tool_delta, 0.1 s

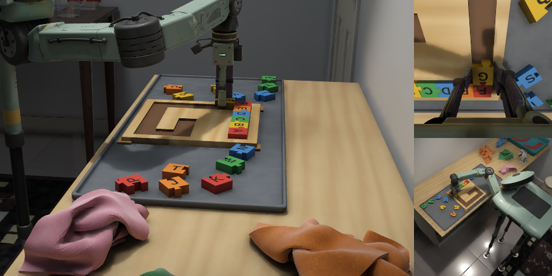R 49 466 1615, 0 100 0, 11 0 99, 42. Base. Camera 517, 0 34 94, 100 -1 0

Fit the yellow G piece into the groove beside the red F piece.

R500500506500500500491 B500500500
